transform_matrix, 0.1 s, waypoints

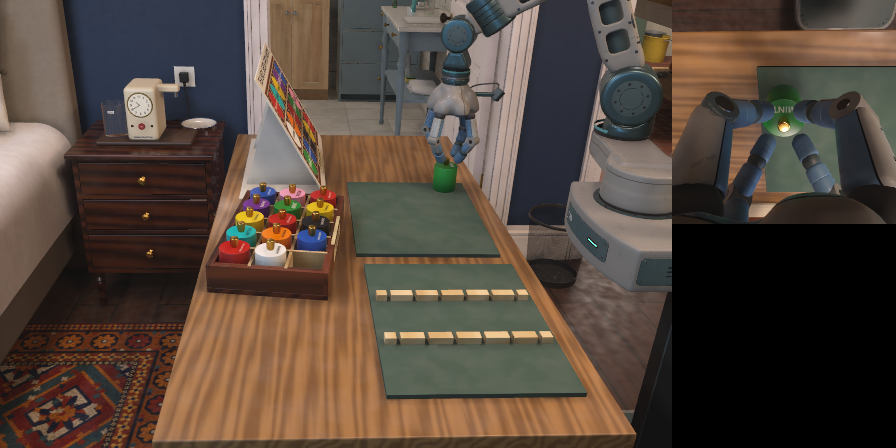R 358 -291 95, 0 0 -100, 71 70 0, 34, tips 0 -27 158, 27 0 158, 0 26 157, -26 0 157. Base. Camera 684 1111 585, -5 -90 -43, -100 4 2
matrix: -0.699 0.715 -0.003 0.358 0.715 0.699 0.002 -0.291 0.004 -0.001 -1.000 0.095; gripper: 0.034; thumb: 0.000 -0.027 0.158; index: 0.027 0.000 0.158; middle: 0.000 0.026 0.157; ring: -0.026 0.000 0.157
base: 0.000 0.000 0.000

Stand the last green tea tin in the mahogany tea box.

matrix: -0.690 0.723 0.000 0.358 0.723 0.690 -0.005 -0.291 -0.004 -0.003 -1.000 0.085; gripper: 0.033; index: 0.026 0.000 0.156
base: 0.000 0.000 0.001
